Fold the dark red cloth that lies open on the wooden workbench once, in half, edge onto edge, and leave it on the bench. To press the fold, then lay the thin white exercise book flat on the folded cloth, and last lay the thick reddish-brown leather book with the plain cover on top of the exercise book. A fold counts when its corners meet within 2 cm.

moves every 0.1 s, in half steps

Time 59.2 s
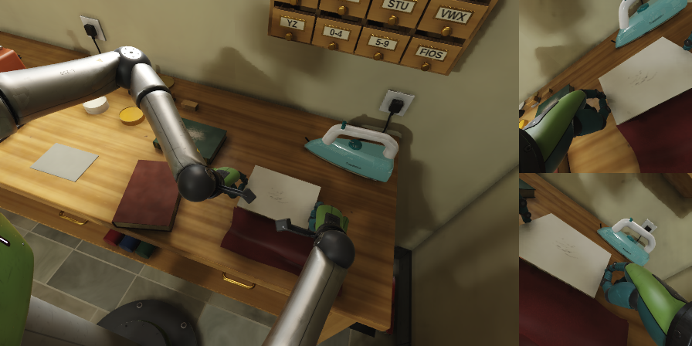C553 R546662330497599516537486592000t533578594i528608622m505540564r490538559l478538555e495614232 L491662351508600498469501405000t533422594i529390621m506460564r490462558l478462554e431596397

R494494403502500501500i509500500e504506396 L516492402500512500500
R493498400i510502499 L518494403501512498500
R493500404499498502500 L519498405499512497500i509501499e556508440
R494506413499500502500i510502498 L519504410499510497500e553508438
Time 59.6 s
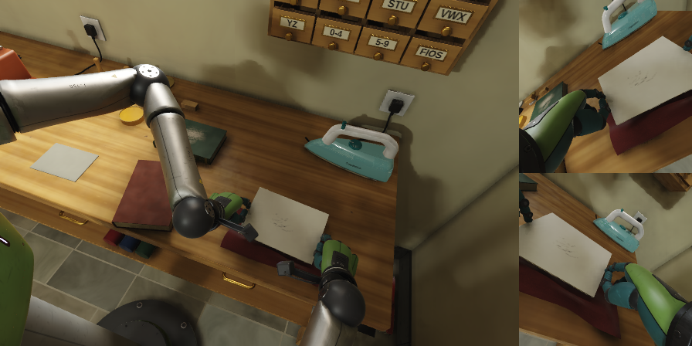C553 R547662308498599516541486590000t533578594i528609622m505540564r490538559l478538555e495615210 L494662332508600498465501406000t533422594i527389621m506460564r490462558l478462554e443599385

R497524430i510502498 L517522424
R497540454i511502498 L513538442i510502500
R495542482 L510538469498508499500
R493532497 L508528484i510503500
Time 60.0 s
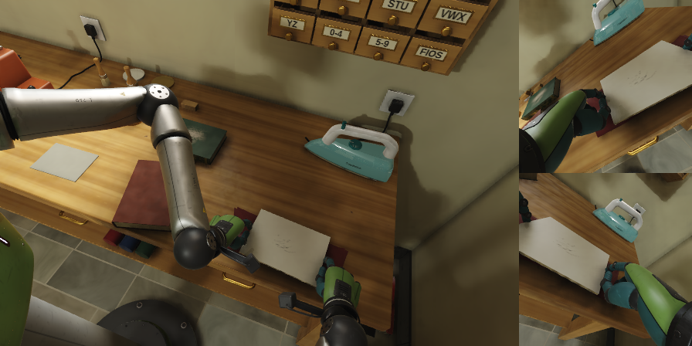C553 R548670298497599517542486589000t533578594i528611621m505540564r490538559l478538555e491618201 L495669322508600498464501407000t533422594i528391621m506460564r490462558l478462554e449604375

R491518505 L506516492
L507504494i511502500
Ri511498500 Li510503501
R488504508t500500501i511497501 Li511503501
R490504507 L503500497i511502500
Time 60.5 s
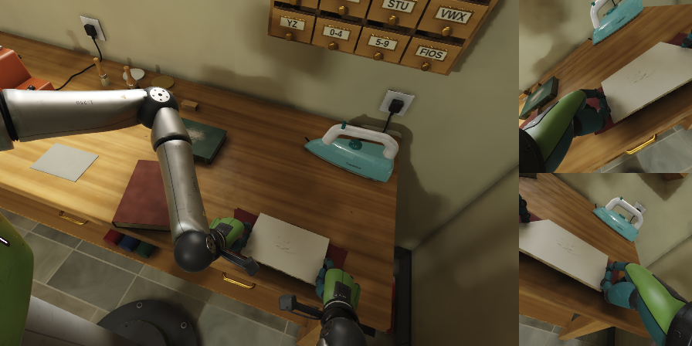C553 R548671298498598517543486589000t533578594i528613620m505540564r490538559l478538555e491619201 L495670322508600498464501407000t533422594i528391622m506460564r490462558l478462554e449605374

R501500503i511496501 L493496501i511501500
R512492499i511498500 L484488506i511501499
R514466498 L483462508e495476520
R504442500i507499499 L486440511500506500500i505500499e495462526
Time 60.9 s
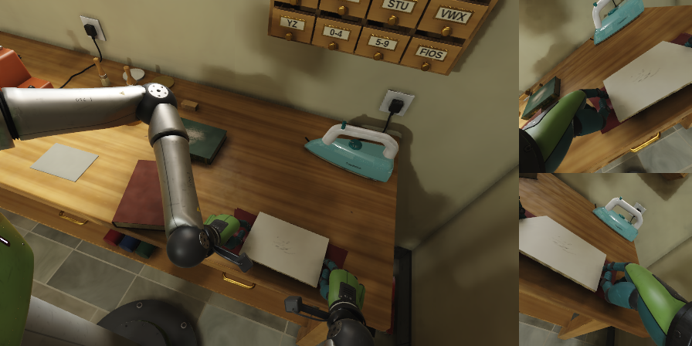C553 R551668297497599517541486590000t533578595i537610621m505540564r490538559l478538555e492617202 L492667323508600498463501407000t533422594i537393622m506460564r490462558l478462554e448603377

R472440509499490497500i503498500 L485442533500514500500i501498499e480458544
R440458516498486499500i496499500 L478454558502522501500i494498500e457456566
R417478523496486498500i492500500 L471470582502530501500i491498500e430456585
R404492526496484498500i493501500 L468482593501536503500e409458593
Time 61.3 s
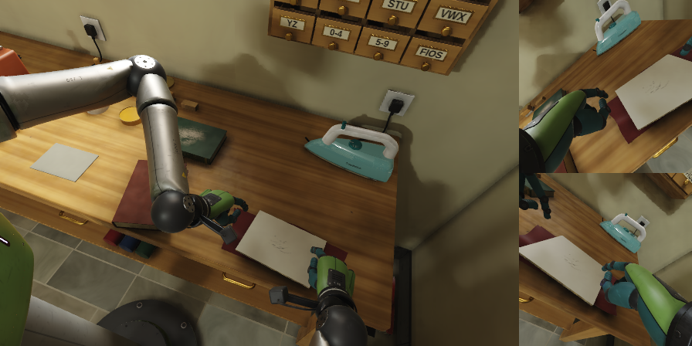C553 R539659300497599515533487593000t533578595i535609621m505540564r490538559l478538555e492614198 L488656334508600497449502414000t533422594i533390621m506460564r490462558l478462554e439594391

R398498526496482498500i494501500 L467486597503536503500i496500500e394460588
R398498526498484499500i496501500 L467486591504536502500e388464576
R399496524498484499500 L469486582502536501500e384468566
R401494525496482498500 L469486578502536501500e378472554
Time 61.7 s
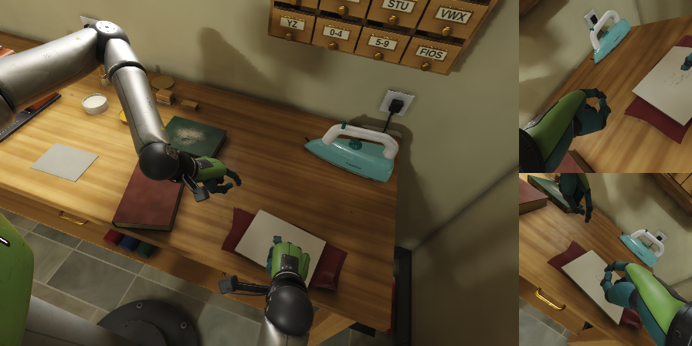C553 R517658306497599513521488597000t533578595i529610621m505540564r490538559l478538555e491615196 L481653354505600497427502431000t533422594i529390621m506460564r490462558l478462554e415586408

R401494525496482500500 L467486573504536502500e377478543
R398496526496484500500 L463488571504536502500e376480531
R399496524496484498500 L460488568502536501500
R396498525496484498500 L457486566502536501500
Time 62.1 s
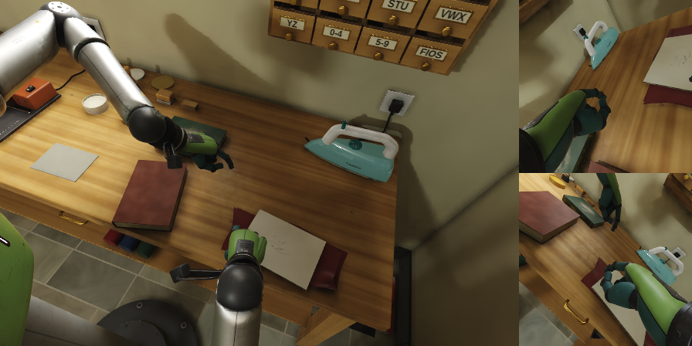C553 R495657311497600509508491599000t533578595i529610621m505540564r490538559l478538555e491617199 L473651370504600498411503454000t533422594i529390621m506460564r490462558l478462554e388582415

R398498526498484499500e503510532 L455486561501536503500
R395500527498482499500 L453486560503536503500
R397498528496484498500 L449488558504536502500
R397498528496484498500 L448490555502534501500
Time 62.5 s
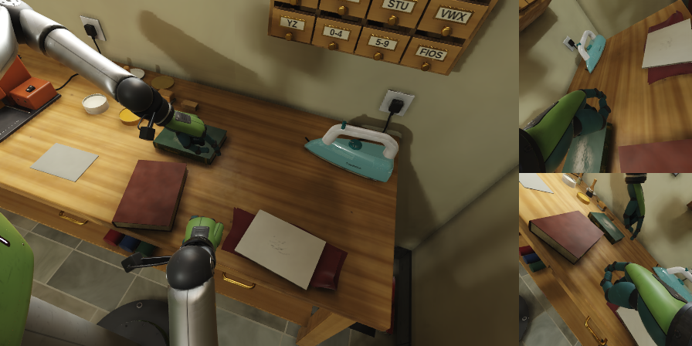C553 R472657317497600507496493600000t533578595i529610621m505540564r490538559l478538555e492620207 L463648383502600499402501480000t533422594i529390621m506460564r490462558l478462554e363581414

R397498528496484498500 L459490545502526501500
R398500526496484498500 L475492530502518501500
R398500526496484498500 L488498517500510500500
R400500527496484498500
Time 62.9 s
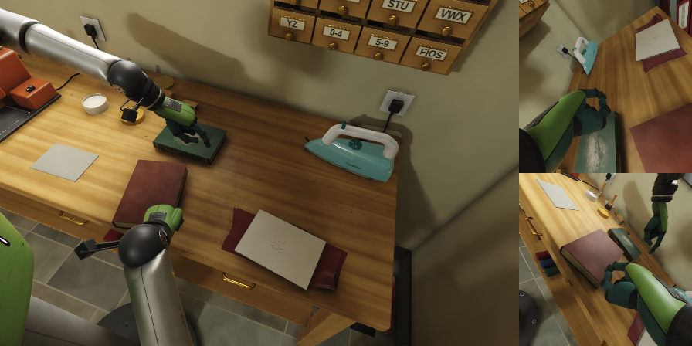C553 R450656323498600504484496599000t533578595i529610621m505540564r490538559l478538555e490625222 L456646390501600500400501494000t533422594i529390621m506460564r490462558l478462554e351581411

R397500528496484498500 L500500500
R400498527496484498500e482510582
R401498523498482499500e479506579
R411502521498484499500
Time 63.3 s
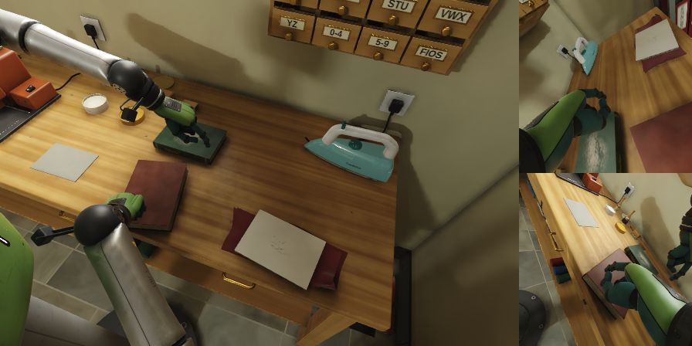C553 R427656328499600501471498596000t533578595i529610621m505540564r490538559l478538555e486628239 L456646391501600500400501494000t533422594i529390621m506460564r490462558l478462554e351581411

R440516512498490499500
R469524506
R488516501
R497504501
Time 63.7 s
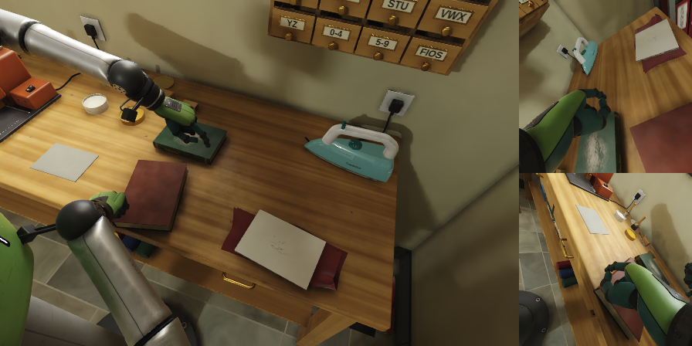C553 R419660330500600500467499594000t533578595i529610621m505540564r490538559l478538555e482630245 L456646390501600500400501494000t533422594i529390621m506460564r490462558l478462554e351581411

hold
hold
R500516500
R503530499
R513528495
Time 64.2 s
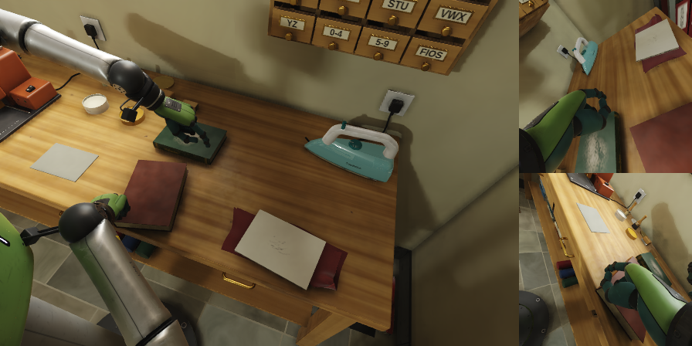C553 R419663330500600501467499594000t533578595i529610621m505540564r490538559l478538555e482632244 L456646390501600500400501494000t533422594i529390621m506460564r490462558l478462554e351581411

R525518489
R533508485
R540502481
R544502481
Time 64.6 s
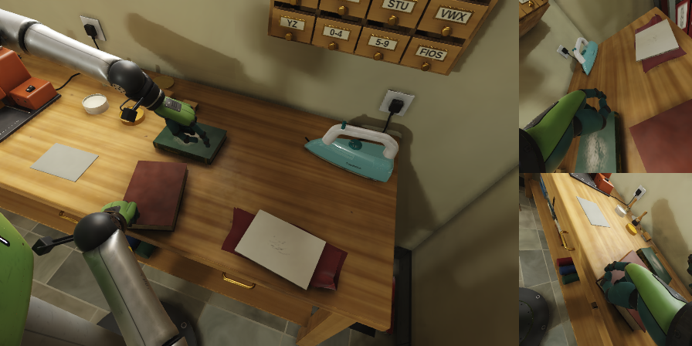C553 R425665327500600501467499594000t533578595i531611620m505540564r490538559l478538555e484631237 L456646391501600500400501494000t533422594i529390621m506460564r490462558l478462554e351581411

R546502481i498498501
R545502483i497497501
R550502483i496497502
R551502486i496497502
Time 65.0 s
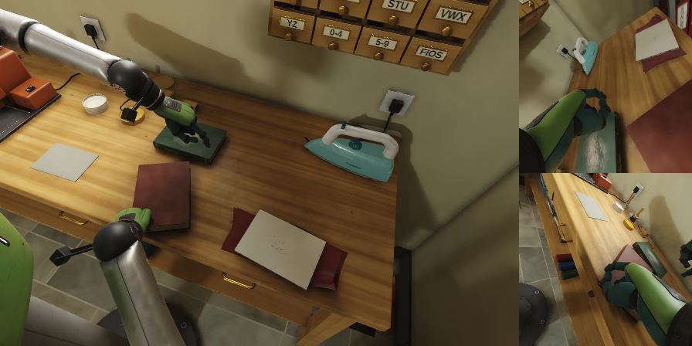C553 R435666323499600501467499594000t533578595i530611621m505540564r490538559l478538555e488628229 L456646390501600500400501494000t533422594i529390621m506460564r490462558l478462554e351581411

R549500489i497497502
R548500491
R548500491i498499500
R547498493
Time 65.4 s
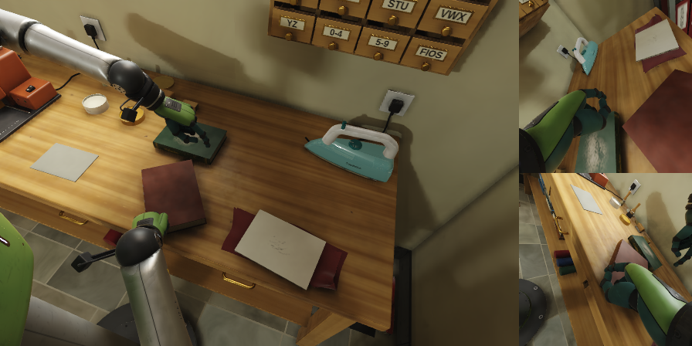C553 R445665321499600501467499594000t533578595i529610622m505540564r490538559l478538555e491624222 L456646390501600500400501494000t533422594i529390621m506460564r490462558l478462554e351581411

R548498496
R548500500i498498501
R539496500 L497502501
R516480494i498499500 L479506502498500499500
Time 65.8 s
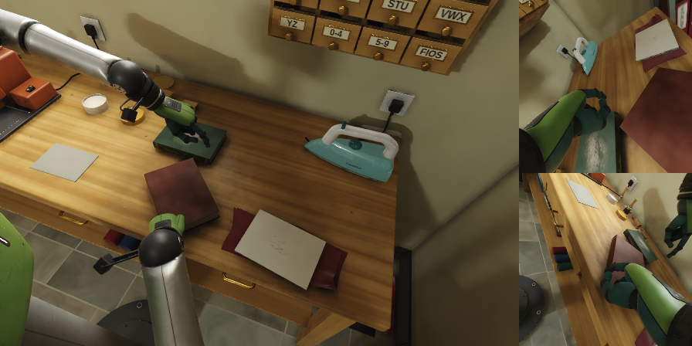C553 R454665320500600501467499594000t533578595i529609622m505540564r490538559l478538555e492621219 L456646391501600500400501494000t533422594i529390621m506460564r490462558l478462554e351581411

R495460491499502502500 L457510502496502498500
R491450496497508505500 L429520507494504495500
R498454504497514512500i501501499e511480505 L409532511490504493500e395506445
R504468506495522515500i502502499 L400534507488504492500e393502436
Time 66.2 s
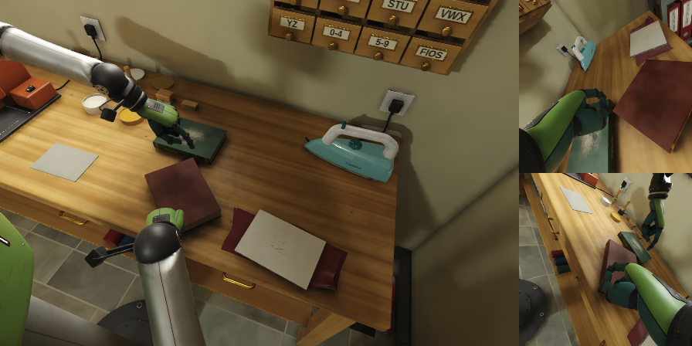C553 R454656319495600500472499596000t533578595i527608622m505540564r490538559l478538555e494617219 L442651392504600495400504496000t533422594i529390621m506460564r490462558l478462554e334582403

R506482507495528520500 L403534504489504491500e406492432
R507488510494530522500i501501500 L406536499491504491500e422486436
R508490510494528522500 L416538497490504493500e436492442
R508490510494528522500 L444542498
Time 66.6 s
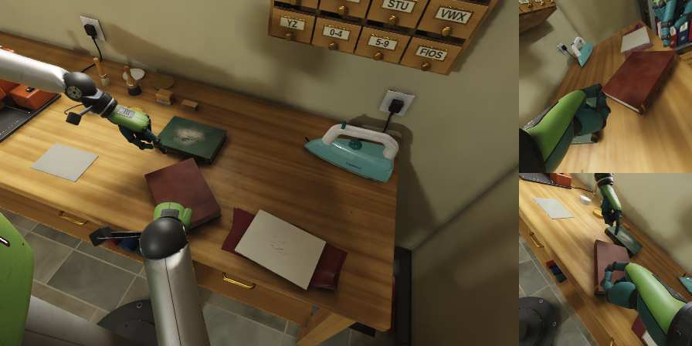C553 R455652321479598498493500600000t533578595i529610621m505540564r490538559l478538555e494618219 L422658391511599487401511498000t533422594i529390621m506460564r490462558l478462554e316580389

R507490510494530522500 L474540499498502499500
R508490512494530522500 L494526499
R507490510495528520500
R504494506497516512500
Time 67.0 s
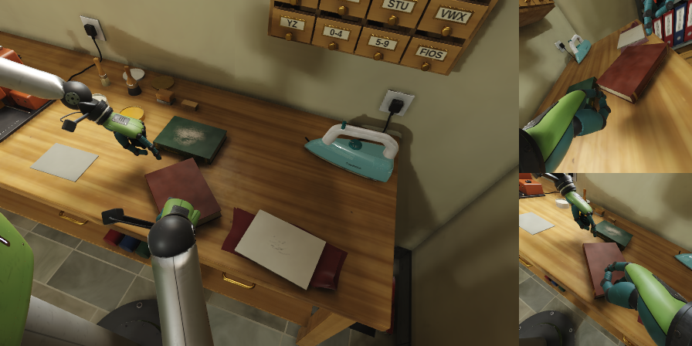C553 R456650324463593501515505599000t533578595i529610621m505540564r490538559l478538555e493621219 L419664391511598486401511499000t533422594i529390621m506460564r490462558l478462554e316580388

R501498503498506504500
R500500500
hold
hold
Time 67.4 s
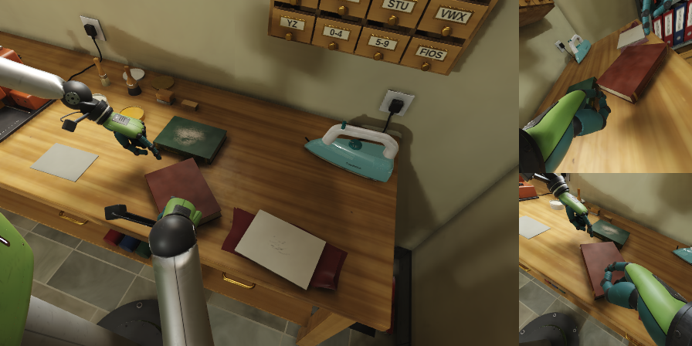C553 R456650324462592501518506598000t533578595i529610621m505540564r490538559l478538555e492621219 L419664391511598486401511499000t533422594i529390621m506460564r490462558l478462554e316580388

hold
R505496504498512510500
R507492508496524518500
R508490510494528522500
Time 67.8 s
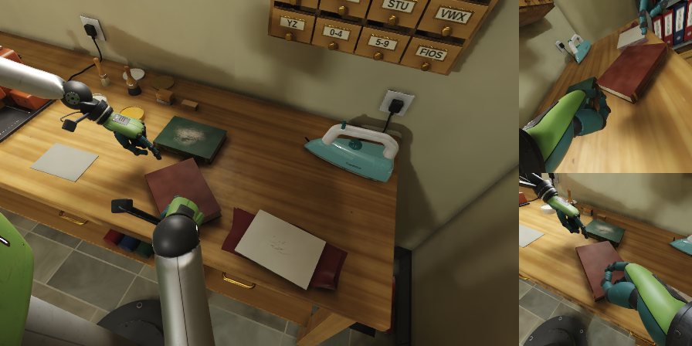C553 R457648325454589504528510595000t533578595i529610621m505540564r490538559l478538555e492622218 L419664391511598486401511499000t533422594i529390621m506460564r490462558l478462554e316580388

R508490510494530522500
R508492510494530522500
R509490509494530522500
R507490508494530522500
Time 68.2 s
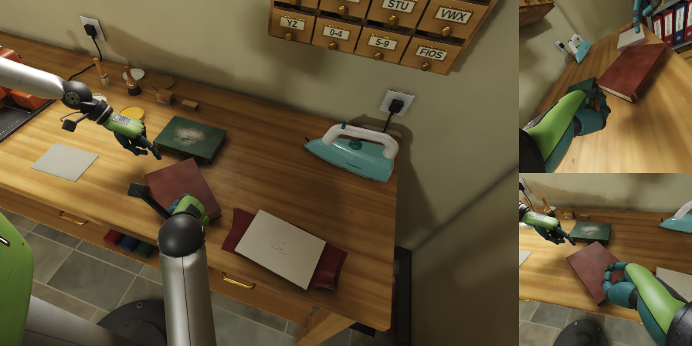C553 R459646327442580513547520586000t533578595i529610621m505540564r490538559l478538555e491624219 L419664391511598486401511499000t533422594i529390621m506460564r490462558l478462554e316580388

R507490508494530522500
R506490507494530522500
R506490507494530522500
R507490508494528522500
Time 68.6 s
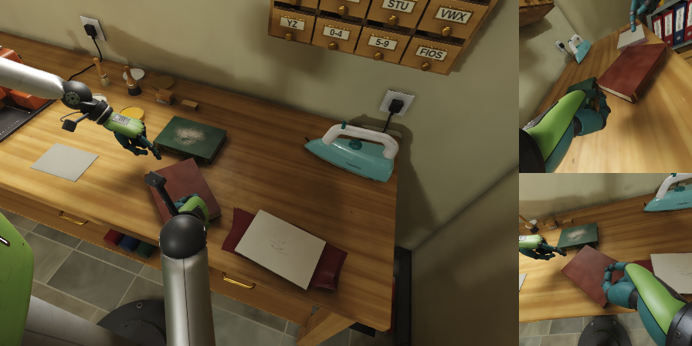C553 R460643329433571524560533573000t533578595i529610621m505540564r490538559l478538555e489627218 L419664391511598486401511499000t533422594i529390621m506460564r490462558l478462554e316580388

R507490508494528522500
R507490508494530522500
R507490510494530522500
R505490509496530522500e497506503
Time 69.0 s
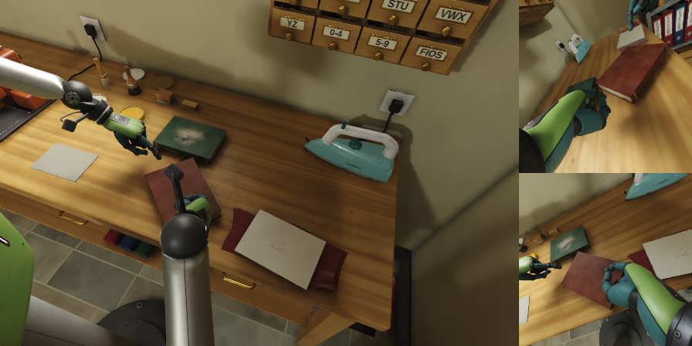C553 R461641332429560537568546557000t533578595i529610621m505540564r490538559l478538555e487629219 L419664391511598486401511499000t533422594i529390621m506460564r490462558l478462554e316580388

R505490509494530522500
R506490507494528522500
R505490509494528522500
R505490509495530520500
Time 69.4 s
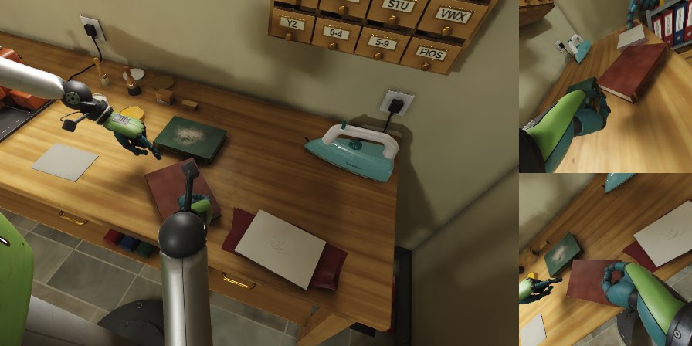C553 R462638334430550551570560539000t533578595i529610621m505540564r490538559l478538555e486631220 L419664391511598486401511499000t533422594i529390621m506460564r490462558l478462554e316580388

R504492506495530520500
R504492506494530522500
R503490508494528522500
R502490510494528522500
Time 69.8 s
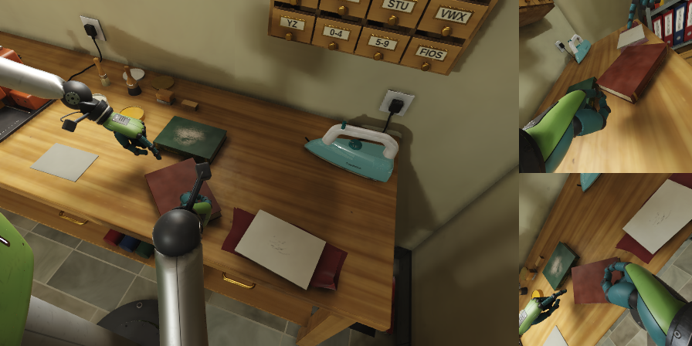C553 R463636336435541564566572521000t533578595i529610621m505540564r490538559l478538555e484633222 L419664391511598486401511499000t533422594i529390621m506460564r490462558l478462554e316580388

R503490508494530522500
R503490508494530522500
R502490510494528522500
R502490510494528522500
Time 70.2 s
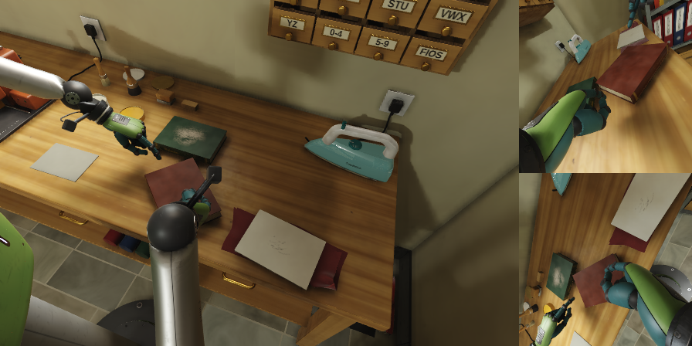C553 R464634338445534576556583503000t533578595i529610621m505540564r490538559l478538555e482636225 L419664391511598486401511499000t533422594i529390621m506460564r490462558l478462554e316580388

R503492508494530522500
R502496505494530522500
R502500505495526520500
R501514507497516512500
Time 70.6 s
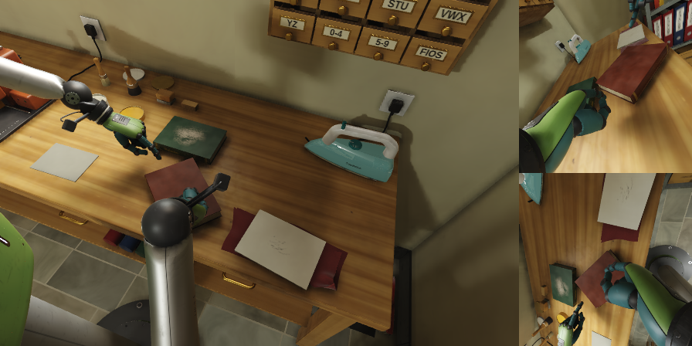C553 R465633340456530585542590490000t533578595i529610621m505540564r490538559l478538555e479639229 L419664391511598486401511499000t533422594i529390621m506460564r490462558l478462554e316580388

R501526507499508506500e493508497
R501520503e496504494
hold
R502500501
hold
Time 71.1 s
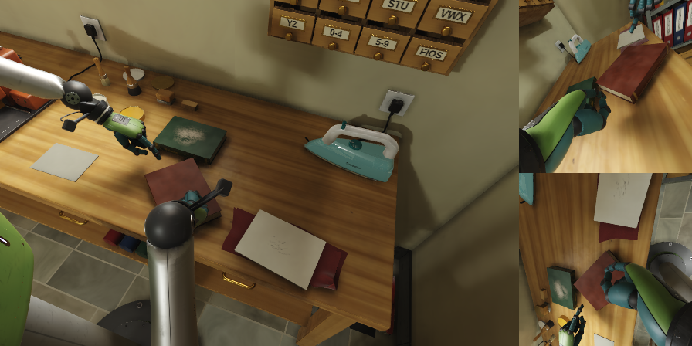C553 R466636340458529586540591489000t533578595i529610621m505540564r490538559l478538555e478640228 L419664391511598486401511499000t533422594i529390621m506460564r490462558l478462554e316580388

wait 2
Rt501501500i500502499m500500501
Rt510504499i500510495m500497515r500499505l500500501
Rt518513494i499522487m499520551r499504535l500498517
Rt520519487i498525483m499576557r495545561l493519544
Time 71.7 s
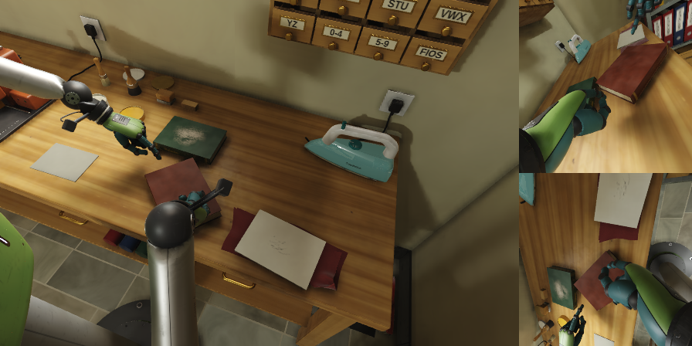C553 R466636340458529586540591489000t548586593i528627612m505546603r490536583l478535566e478640228 L419664391511598486401511499000t533422594i529390621m506460564r490462558l478462554e316580388

Rt513521480i498518486m499611520r493601535l482565542
Rm500585489r494596504l481584510
Ri500506493r497554482l488558489
Rt498502499i500505495m500510491r500514490l498523486
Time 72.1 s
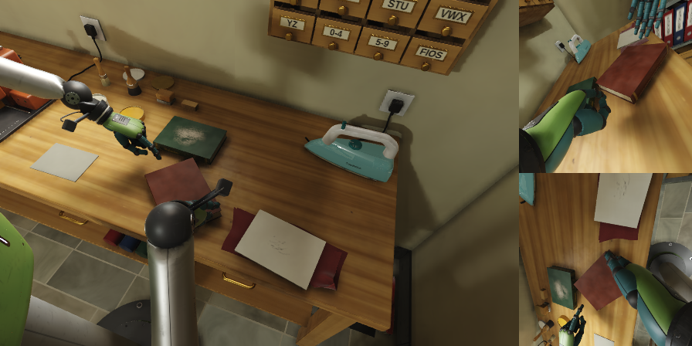C553 R466636340458529586540591489025t557604574i527641599m504647608r483638605l459616591e478640228 L419664391511598486401511499000t533422594i529390621m506460564r490462558l478462554e316580388

Rt499501500m500507493r499508492l501508492
Rt498500501i500499500m500504497
Rt500495506i501493507m500476516r500495504l501502498
Rt497488513i502486513m500419518r503446522l502482513
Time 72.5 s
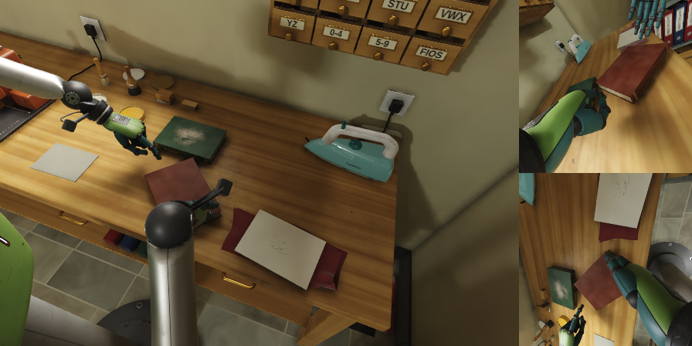C553 R466636340458529586540591489021t555601579i527639602m504635617r483637605l460621587e478640228 L419664391511598486401511499000t533422594i529390621m506460564r490462558l478462554e316580388

Rt490482516i502474520m501394478r507403499l510436514
Rt479482513i502478515m501424441r507411455l517418481
Rt482488508r500452443l514442457
Rt490493502i500492504r500490465l509481458
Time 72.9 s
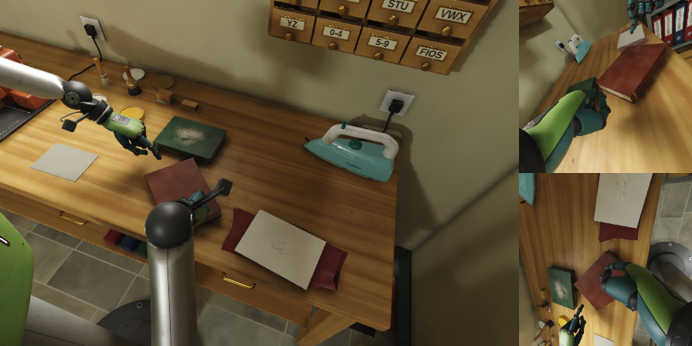C553 R466636340458529586540591489000t534582595i530615619m505540568r489537568l477537566e478640228 L419664391511598486401511499000t533422594i529390621m506460564r490462558l478462554e316580388

Rt497497499i499495502m500500494r501500489
Rt500497500r501501494l501501493
R508500497499498497500r501500498l501500498 L506488496
R522502490499490493500t500498501m500500499r500500498l500500499 L517470492
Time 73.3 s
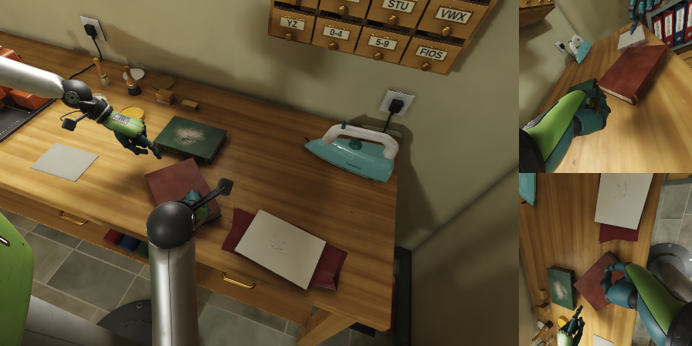C553 R467636340457530585542590490000t533579594i529610621m505540564r490537560l478537555e479640228 L420662391511598486401511499000t533422594i529390621m506460564r490462558l478462554e316580389

R539504483499482488500r500501498 L534458487
R555506477499476482500r500501498 L553456485
R565508473498472479500 L567466484501502503500e546508543
R568508472498472479500 L571482484505502504500e562514553
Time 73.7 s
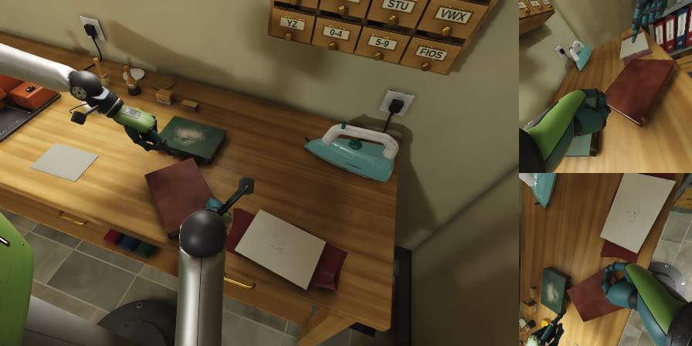C553 R479638334446537575555584498000t533578595i529610621m505540564r490538559l478537554e483635222 L432654388510599487400510500000t533422594i529390621m506460564r490462558l478462554e322580394

R570508473498472479500 L574492483505502504500e572514555
R567508474498470479500 L572496482505502504500
R567506474498470479500 L571498484505502504500
R565506473498470479500 L572496482505502504500
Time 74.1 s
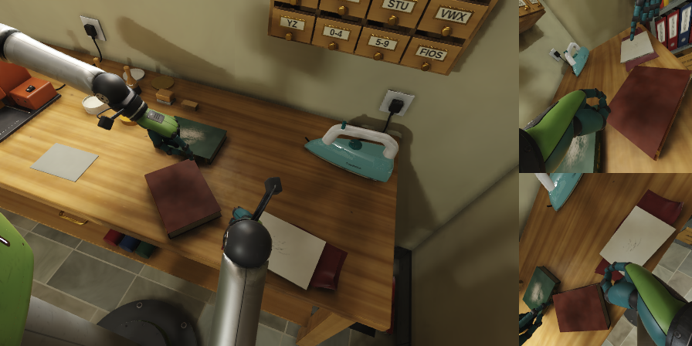C553 R493640328437547562566574511000t533578595i529610621m505540564r490538559l478537554e488628217 L447653384506599490400506502000t533422594i529390621m506460564r490462558l478462554e339582406

R565508473497472479500 L572496482505502504500
R567510474497472479500 L574498483505502504500
R566510475498470479500 L576500484505502504500
R569508474499470478500 L576500482505502503500
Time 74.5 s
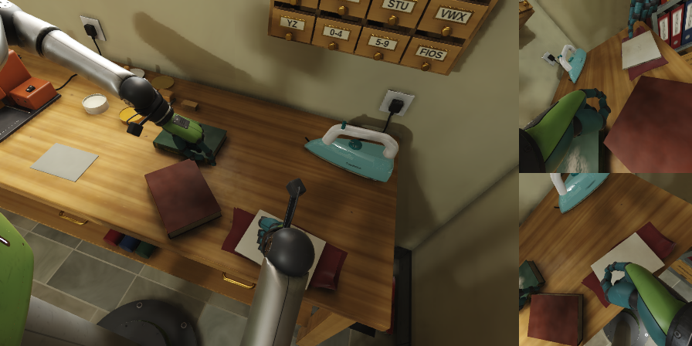C553 R508642322433558546573564525000t533578595i529610621m505540564r490538559l478537554e491622216 L464653380502600493400502504000t533422594i529390621m506460564r490462558l478462554e360581413

R567508474499472478500 L574500483505502503500
R564508475498472479500 L572500482505502504500
R564508475497470479500 L573500481505502504500e595488504
R564506475497470477500 L572498478506502505500
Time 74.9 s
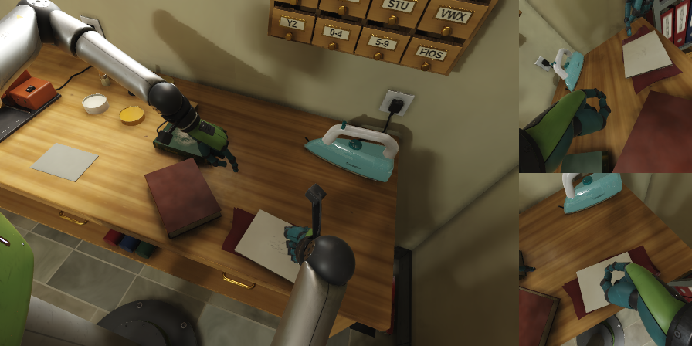C553 R522644316435569530575553541000t533578595i529610621m505540564r490538559l478537554e494617217 L480653376499600497400499505000t533422594i529390621m506460564r490462558l478462554e381580416

R564506476499472478500 L568496476505502504500
R564508476498470479500 L565500473505502504500
R564508476498470479500 L563502472
R564508475499472478500 L565500468502502501500
